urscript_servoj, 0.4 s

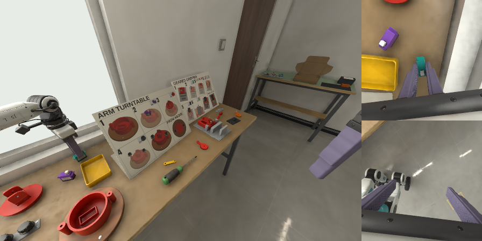R joints 4 116 22 120 -54 98 -143, 304 -354 267, 0 0 -100, 0 -100 0, 128. L joints 91 54 -99 57 -85 84 -28, 545 487 40, 0 0 -100, 52 85 0, 19. Torso joints 305. Base. Head 0 34. Camera 158 0 492, 83 0 -56, 0 -100 0
servoj([0.0785, 2.0224, 0.3848, 2.0909, -0.9438, 1.7103, -2.5042]) # right
rq_move(0) # right
servoj([1.5941, 0.9470, -1.7322, 1.0024, -1.4857, 1.4614, -0.4962]) # left
rq_move(217) # left
set_torso([0.305])
set_base([0.000, 0.000, 0.0000])
set_head([-0.0017, 0.6000])

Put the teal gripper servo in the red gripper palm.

servoj([1.7054, 0.9521, -1.7061, 1.0125, -1.4952, 1.5933, -0.4900]) # left
rq_move(255) # left
set_base([0.000, 0.000, 0.0001])
set_head([-0.0035, 0.6010])
